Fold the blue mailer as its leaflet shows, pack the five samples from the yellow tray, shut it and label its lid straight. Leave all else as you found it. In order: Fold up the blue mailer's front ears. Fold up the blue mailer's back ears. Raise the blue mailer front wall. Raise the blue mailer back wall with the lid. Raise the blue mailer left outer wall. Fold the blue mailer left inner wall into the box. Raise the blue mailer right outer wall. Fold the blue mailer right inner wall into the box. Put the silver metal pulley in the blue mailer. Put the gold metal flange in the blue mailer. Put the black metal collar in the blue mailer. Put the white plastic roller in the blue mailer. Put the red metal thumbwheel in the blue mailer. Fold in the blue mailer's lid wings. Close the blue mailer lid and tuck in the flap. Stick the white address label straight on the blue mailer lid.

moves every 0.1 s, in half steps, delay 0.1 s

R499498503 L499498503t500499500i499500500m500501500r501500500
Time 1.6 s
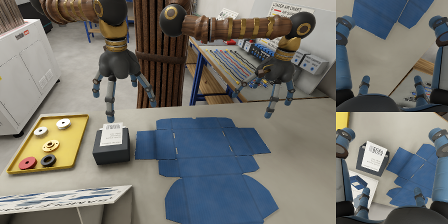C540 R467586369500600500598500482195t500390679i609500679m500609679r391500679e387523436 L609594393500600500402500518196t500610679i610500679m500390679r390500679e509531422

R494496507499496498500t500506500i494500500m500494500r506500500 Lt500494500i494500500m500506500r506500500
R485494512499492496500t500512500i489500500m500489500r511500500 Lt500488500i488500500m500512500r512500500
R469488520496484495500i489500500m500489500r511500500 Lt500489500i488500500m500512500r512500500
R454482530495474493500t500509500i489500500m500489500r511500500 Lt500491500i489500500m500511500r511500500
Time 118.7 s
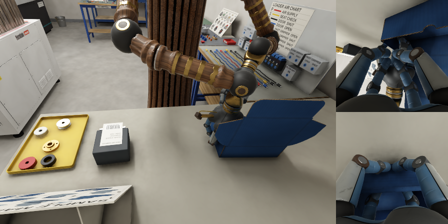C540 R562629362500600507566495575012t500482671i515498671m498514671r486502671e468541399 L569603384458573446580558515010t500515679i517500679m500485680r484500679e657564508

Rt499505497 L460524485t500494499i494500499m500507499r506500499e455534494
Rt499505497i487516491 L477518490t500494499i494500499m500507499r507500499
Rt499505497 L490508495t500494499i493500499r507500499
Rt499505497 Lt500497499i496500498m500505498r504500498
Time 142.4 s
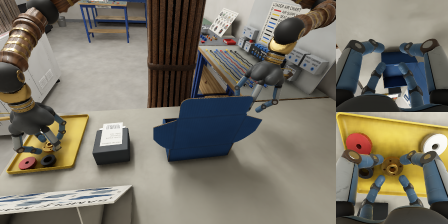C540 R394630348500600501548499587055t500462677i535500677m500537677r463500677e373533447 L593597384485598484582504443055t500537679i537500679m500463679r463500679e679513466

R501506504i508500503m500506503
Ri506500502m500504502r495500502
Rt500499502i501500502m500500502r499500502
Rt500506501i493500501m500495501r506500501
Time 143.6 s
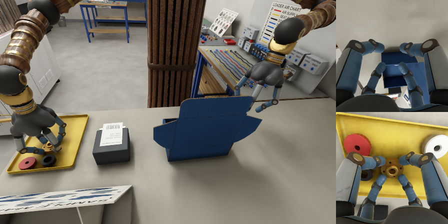C540 R394631348500600500549500587050t500466678i535500678m500535678r465500678e373534447 L593597384485598484582504443055t500537679i537500679m500463679r463500679e679513466

R501478504i477500489e494486496
R501456502e489476498
R501442502e488474496
R503456501
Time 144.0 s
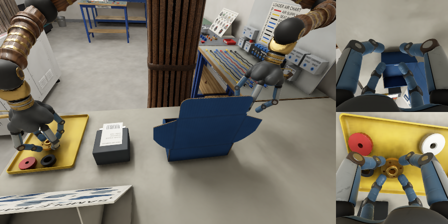C540 R394625348500600500549500587049t500466678i535500678m500535678r465500678e372532448 L593597383485598484582504443055t500537679i537500679m500463679r463500679e679513466

hold
R501496502
hold
hold
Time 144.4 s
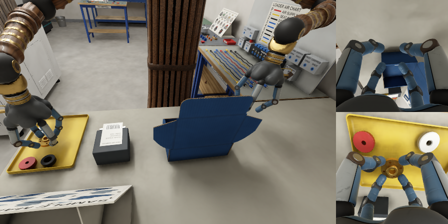C540 R394622348500600500549500587049t500466678i535500678m500535678r465500678e370529448 L593597384485598484582504443055t500537679i537500679m500463679r463500679e679513466

hold
R503466503
R510438505
R541434506498502501500
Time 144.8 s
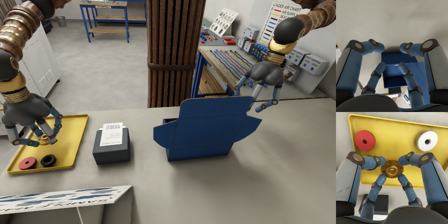C540 R394617348500600500549500587049t500466678i535500678m500535678r465500678e370529448 L593597384485598484582504443055t500537679i537500679m500463679r463500679e679513466

R576448508499502503500
R598458510500500504500e511492472
R607464511500502504500e515492466
R609466510499502503500e520498462
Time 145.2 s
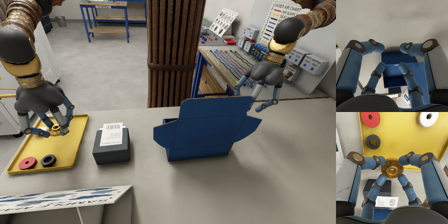C540 R411607349497600499550503587049t500466678i535500678m500535678r465500678e369526446 L593597384485598484582504443055t500537679i537500679m500463679r463500679e679513466

R609468512499502503500e524500457
R607468513499502503500
R607468511497502503500
R607472513500502504500
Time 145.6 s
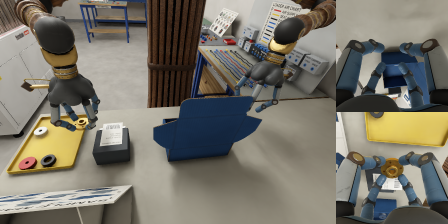C540 R434600352495600497551506586049t500466678i535500678m500535678r465500678e374525438 L593597384485598484582504443055t500537679i537500679m500463679r463500679e679513466

R609478512500500504500
R609484510499500503500
R609488512499502503500
R609492512497502503500e563506440
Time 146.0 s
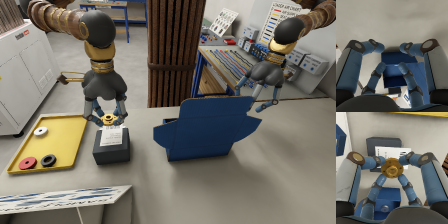C540 R458596354491600496552508585049t500466678i535500678m500535678r465500678e383527426 L593597384485598484582504443055t500537679i537500679m500463679r463500679e679513466

R609498512497502503500e569506440
R607504513497502503500e576510441
R609510512499502503500e581514444
R609512512499502503500e587514448
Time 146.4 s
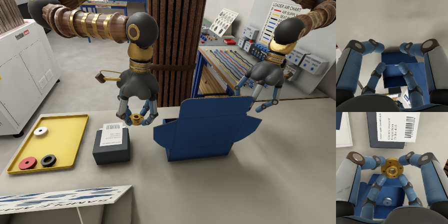C540 R482597356488599494553512584049t500466678i535500678m500535678r465500678e398528414 L593597384485598484582504443055t500537679i537500679m500463679r463500679e679513466

R607514513497500503500e591514453
R607516513497500503500e594512456
R607518513497502503500e598510459
R603518512497502503500
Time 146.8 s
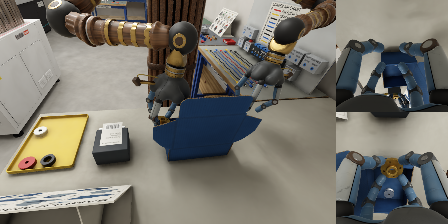C540 R507601359485599493554514583049t500466678i535500678m500535678r465500678e418531403 L593597384485598484582504443055t500537679i537500679m500463679r463500679e679513466

R593524510496502501500
R564544506
R533564502498500501500
R503580497
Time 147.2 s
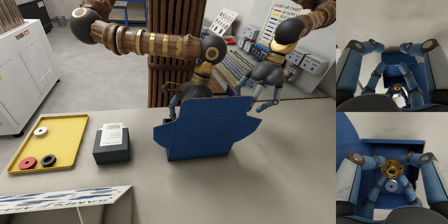C540 R524609360482598492555516582049t500466678i534500678m500535678r465500678e436535398 L594597384484598484582504443055t500537679i537500679m500463679r463500679e679513466

R487588494t500515493i476501489m500476489
R483580496e502526516
R489562500t500511495i482501492m500482492r517499492e504518511
R494532500t500504499i494500498m500494498r506500498
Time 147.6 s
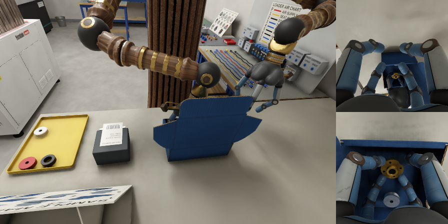C540 R523627359482598492555517582049t500466678i534500678m500535678r465500678e440541402 L593597384484598484582504443055t500537679i537500679m500463679r463500679e679513466

Rt500499500i501500500m500501500r499500500
Rt500499500i501500500
Rt500499499i501500499m500502500r498501499
Rt500497500i503500500m500504500r497500500
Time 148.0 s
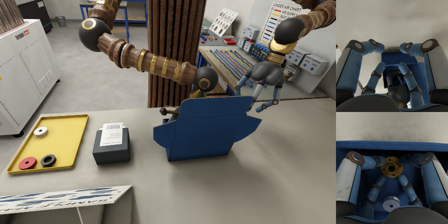C540 R523630359482598492554517582051t500465678i535500678m500535678r464500678e440542402 L593597384484598484582504443055t500537679i537500679m500463679r463500679e679513466

Rt500496500i504500500m500506500r496500500
R499500503m500506500
Rm500506501
hold
Rm500505502
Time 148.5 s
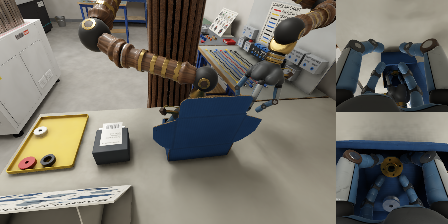C540 R523630358482598492555517582059t500461678i539500678m500540677r460500678e440542402 L593597384484598484582504443055t500537679i537500679m500463679r463500679e679513466

Rm500505502
hold
Rm500505502
Rm500506503
R497498503
R500486504
R504468505
R508436505i501500500m500499500
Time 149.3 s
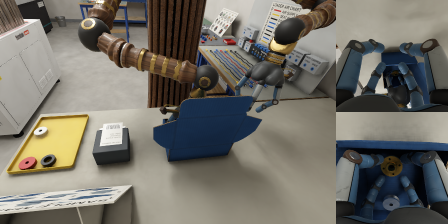C540 R524626359482598492554517582064t500461678i539500679m500545680r460500678e439541402 L593597384484598484582504443055t500537679i537500679m500463679r463500679e679513466

R509412507t500499500m500497499r499500500
R497410510t500498500
R480418510i501500500m500497499
R453436505502500499500e454472496
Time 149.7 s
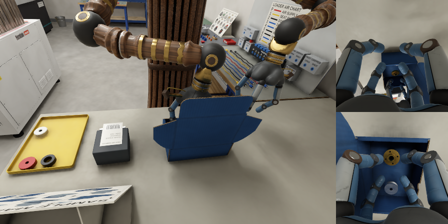C540 R524610360483598491554517582063t500460678i540500679m500542679r460500678e438537400 L593597384484597484582504443055t500537679i537500679m500463679r463500679e679513466

R427454504503502497500
R405468504503502497500r499500501
R393478506503500497500
R389482506503500497500
